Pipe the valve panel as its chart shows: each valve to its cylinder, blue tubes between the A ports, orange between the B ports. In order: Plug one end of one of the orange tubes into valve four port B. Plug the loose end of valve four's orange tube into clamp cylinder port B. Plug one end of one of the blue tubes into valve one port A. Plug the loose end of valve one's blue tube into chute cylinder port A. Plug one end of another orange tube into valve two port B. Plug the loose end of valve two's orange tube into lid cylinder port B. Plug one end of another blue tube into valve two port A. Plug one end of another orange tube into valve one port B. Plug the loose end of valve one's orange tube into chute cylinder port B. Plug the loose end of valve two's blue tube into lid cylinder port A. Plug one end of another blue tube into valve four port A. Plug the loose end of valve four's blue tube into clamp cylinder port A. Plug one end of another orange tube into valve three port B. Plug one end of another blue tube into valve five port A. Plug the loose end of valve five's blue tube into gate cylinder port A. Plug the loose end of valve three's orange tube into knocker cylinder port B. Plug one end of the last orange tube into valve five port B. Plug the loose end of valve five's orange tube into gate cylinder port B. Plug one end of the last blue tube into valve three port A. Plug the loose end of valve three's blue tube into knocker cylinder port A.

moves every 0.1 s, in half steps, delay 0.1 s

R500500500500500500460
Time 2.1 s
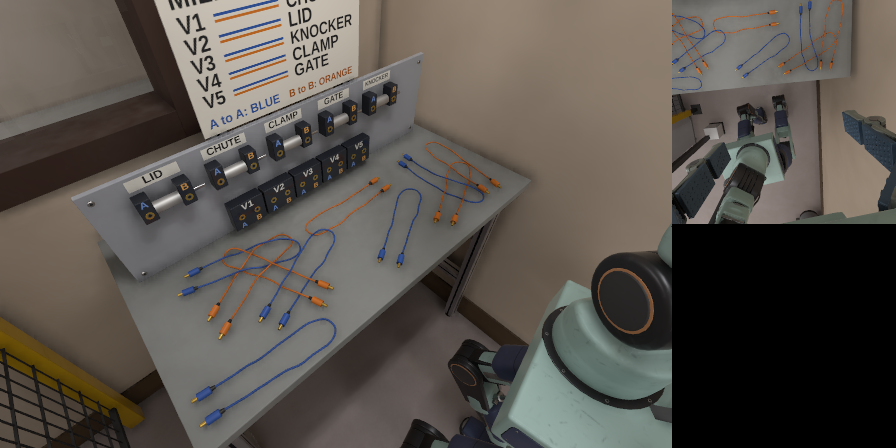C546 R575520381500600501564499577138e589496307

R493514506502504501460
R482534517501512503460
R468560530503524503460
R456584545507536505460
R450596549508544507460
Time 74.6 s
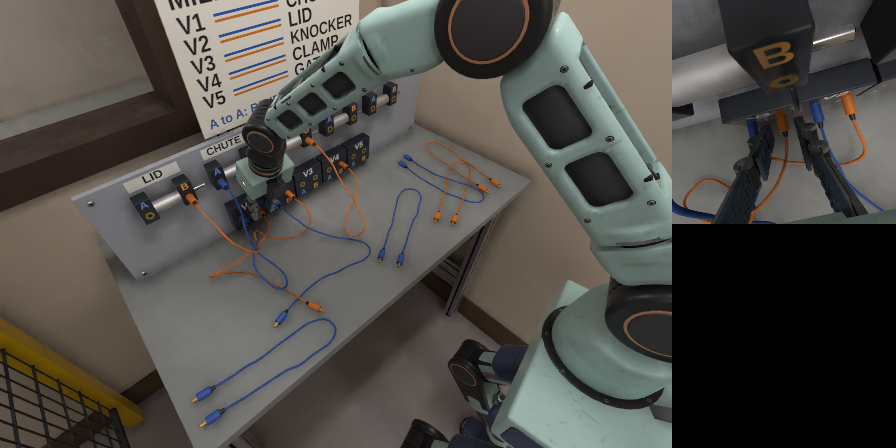C546 R452633393473591531576501565030e535524337

R538408455501504498500
R541412452501524498500e545448447
R535436456499544497500e522468446
R529458460499560497500
R525472460501570498500
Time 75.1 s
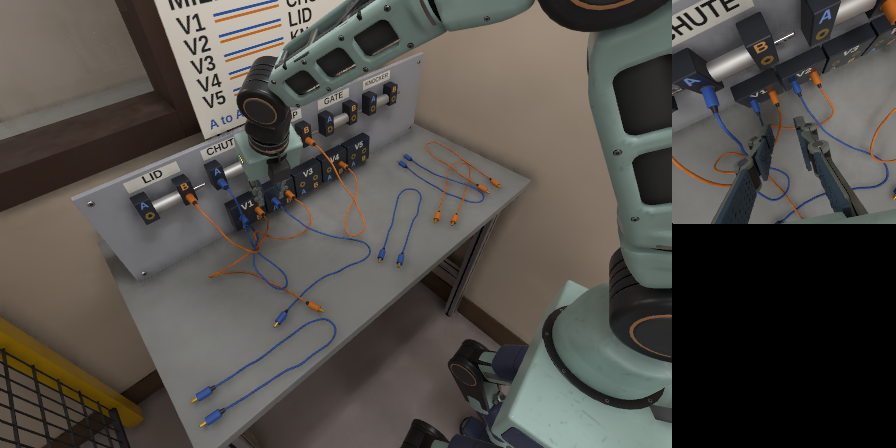C546 R463611380483591537592501540030e546510321

R522484462501570498500
R524492462501570498500
R524500458501572498500
R522508457501570498500
R522514457501570498500
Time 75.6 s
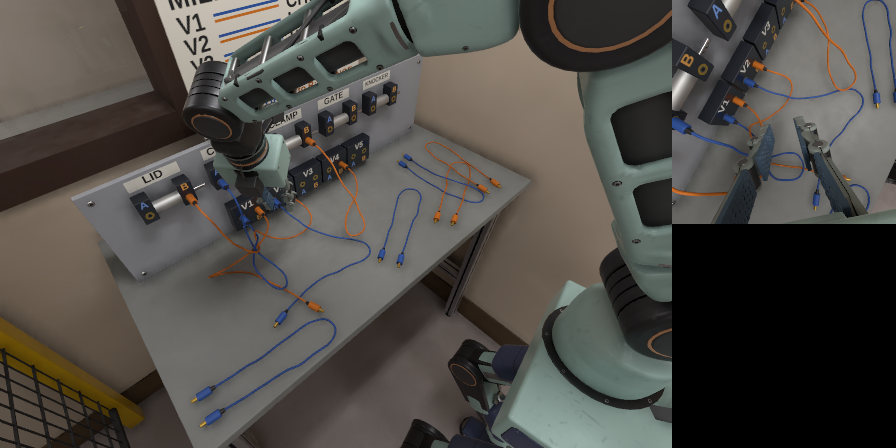C546 R469610369510591539596501474030e538513312

R519520458500570500500
R517524457500572500500
R519524460499570497500
R519526460499570497500
R516528461500570500500
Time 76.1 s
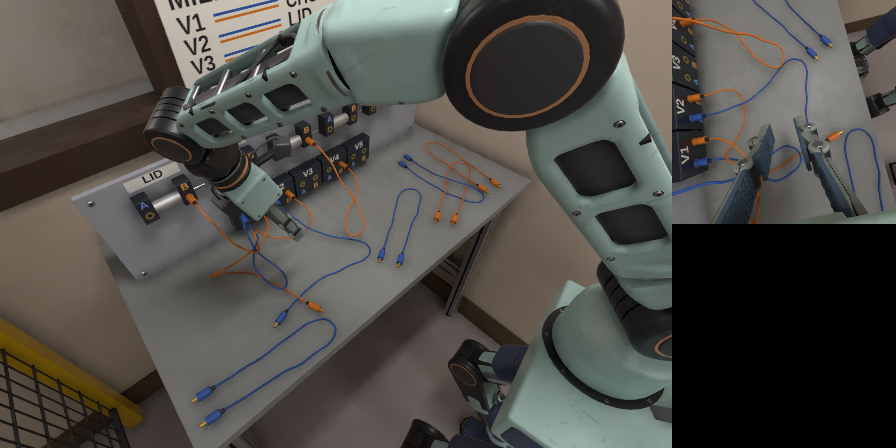C546 R474616357533591524559500419030e527521310

R516528461500570500500
R515528463500570500500
R513530464500570500500
R514532465500570500500
R512534466500570500500
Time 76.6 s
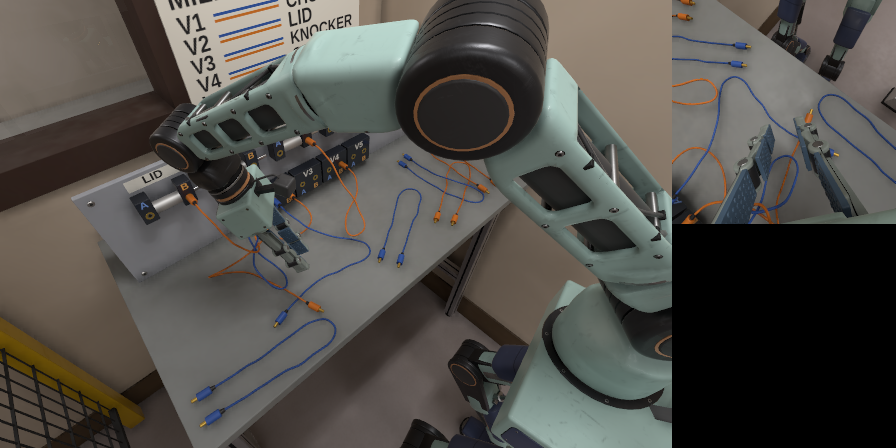C546 R478623348540592501501500400030e523526311

R510536470500566500500
R508536475500558500500e490510494
R505532483500544500500e481518473
R503530486500526500500e480520470
R502528490500514500500e487516479
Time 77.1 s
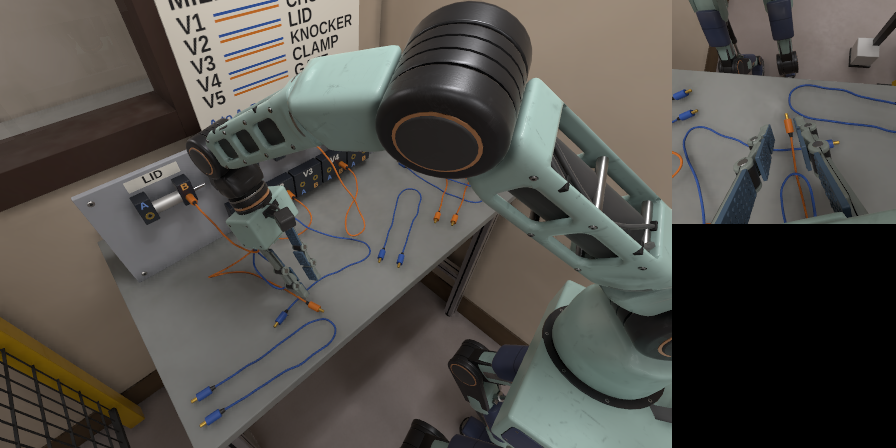C546 R480634340535591480449500414030e519531308

R502516494e493508491
R501506498
hold
hold
R502518501499498502500e493510491
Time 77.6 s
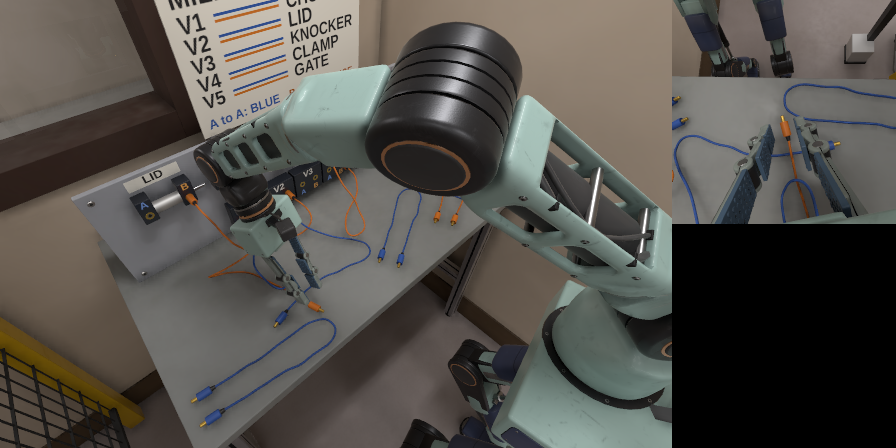C546 R481636340535591479447500415030e518532307

R503538503501496503500e483520484
R503548503e481524488
R501544503
R502536501
R500524500
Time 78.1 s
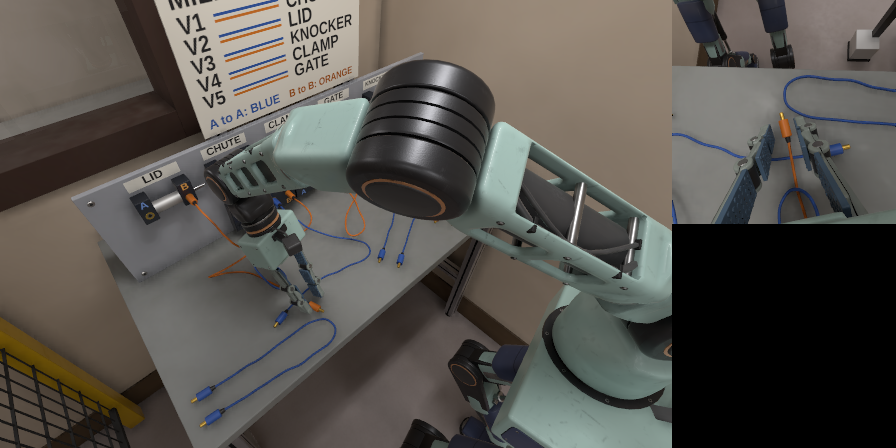C546 R481647340534592480449500414030e514538305

R500512500
hold
hold
R500500500500500500470
hold
hold
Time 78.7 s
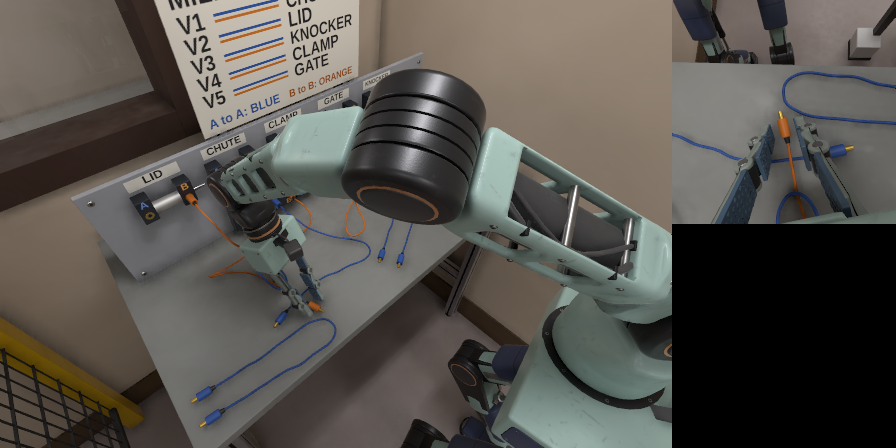C546 R481648340534592480449500414027e513538305

hold
hold
hold
R500494500
R500472500500498500500
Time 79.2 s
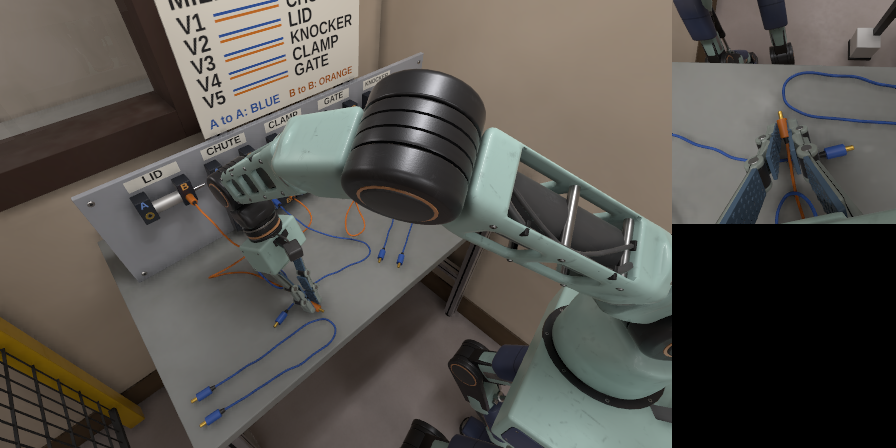C546 R481648340534592480449500414012e513539305

R500446500500494500500
R500430500500470500500
R499426502500444500500
R498430504501432498500
R499436508501430498500
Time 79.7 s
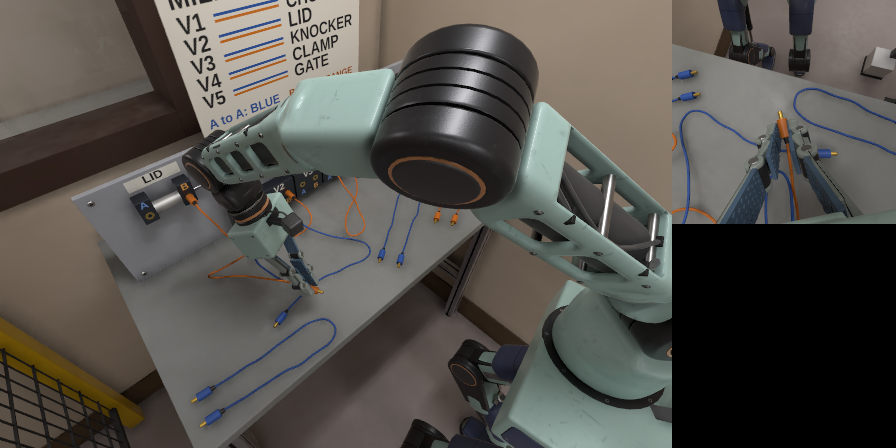C546 R481630341538592493482500402012e520529300

R498438516499428497500
R495440522499428497500
R492444531500428500500
R489448537500430500500
R487456542500430500500
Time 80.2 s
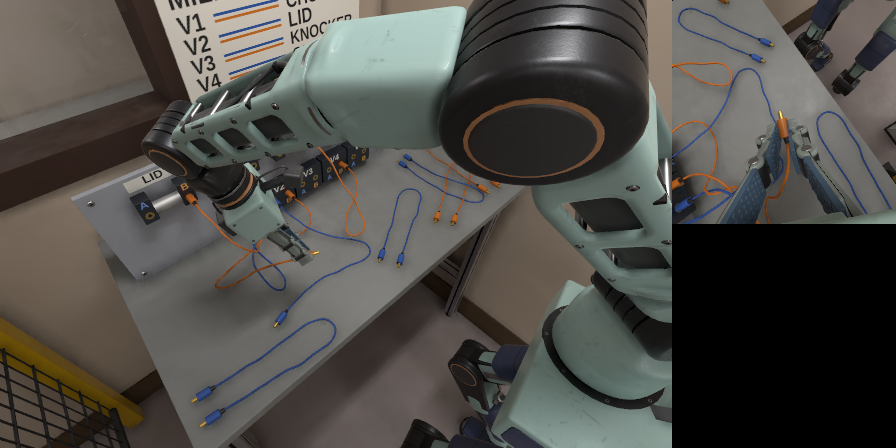C546 R479614348534592519549500413012e528520297

R485460548500428500500
R485464552500430500500
R484470556500428500500
R483474558502430501500
R480476559502428501500
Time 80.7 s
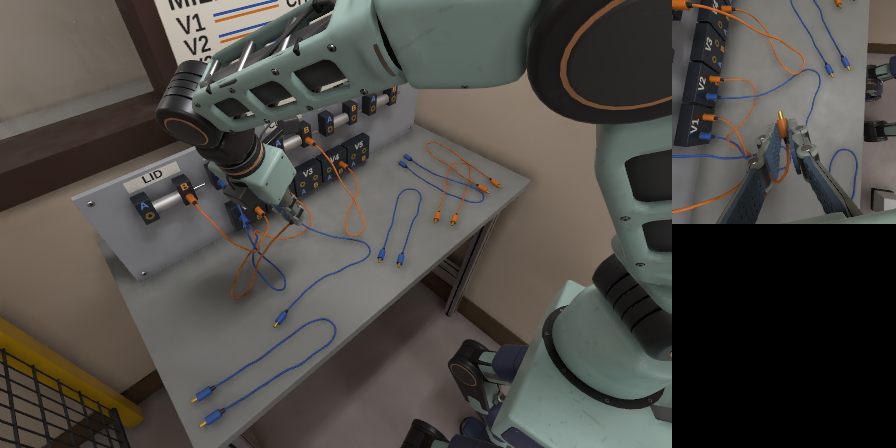C546 R475605361517592536590500457012e537513299

R480480559500428500500
R478484558500428500500
R475488557499430502500
R472492558499428502500
R468500556499428502500
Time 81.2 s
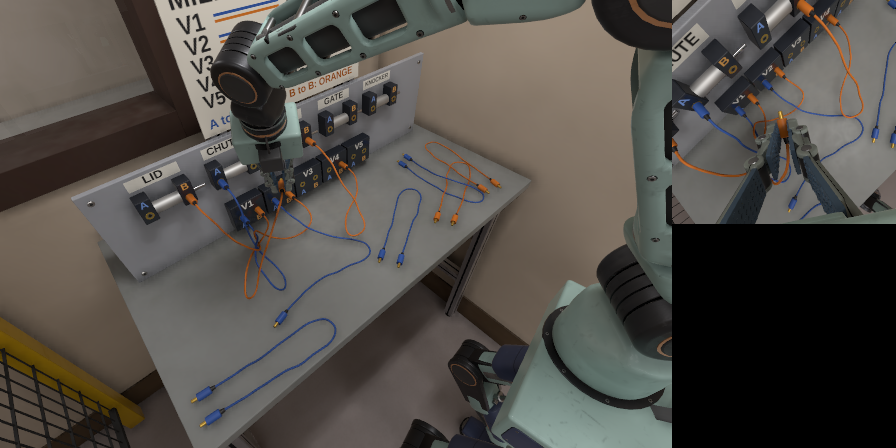C546 R468601379487591538595500531012e548507310

R465506553499434502500
R463516554499450502500
R460522551499472502500
R466522540
R479516526502498501500
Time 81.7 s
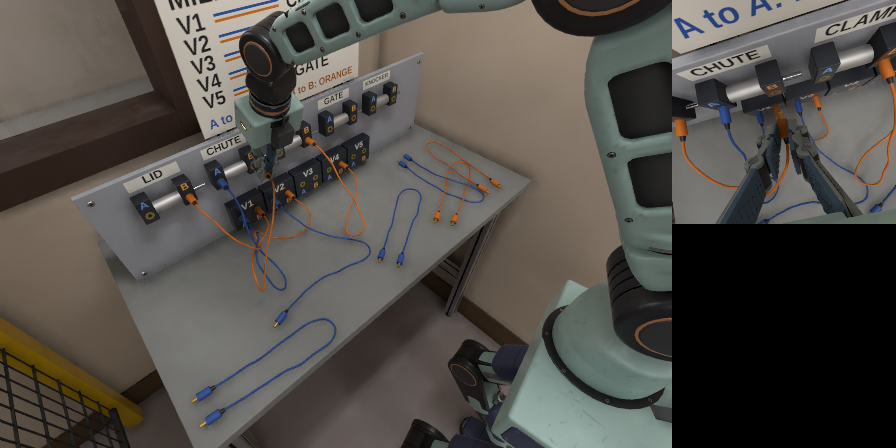C546 R458605392474592530576501565012e544511324

R489508511
R497502503
hold
hold
R498500506500498500500
R495500513
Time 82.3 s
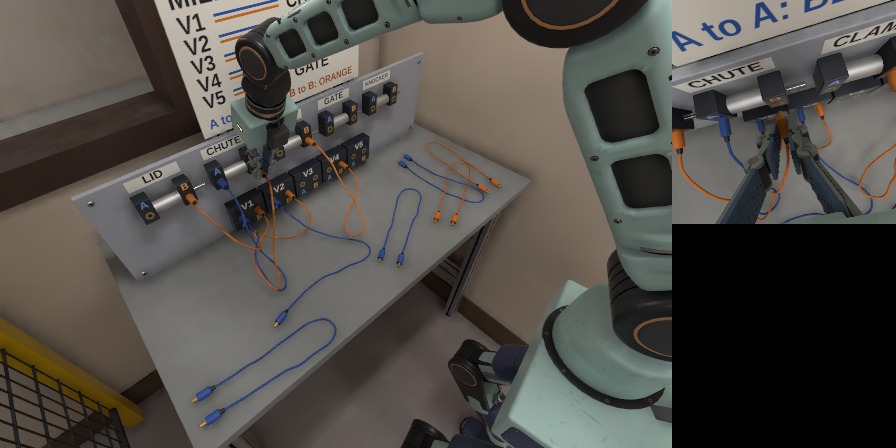C546 R457606394473591531576500565012e543513325

R492500514498498499500
R489500511
R488500513
R487496516
R483496521
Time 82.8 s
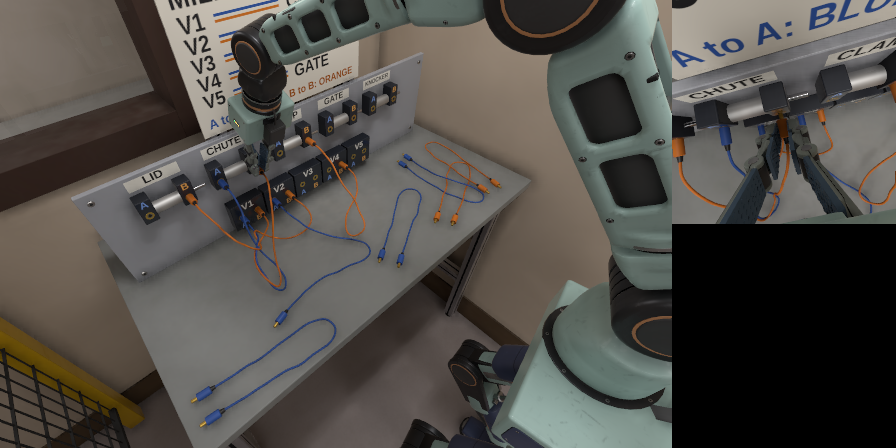C546 R455606397474592530575500566012e540516328

R479496524503500503500
R480498522
R484500519
R495500507
R505500493
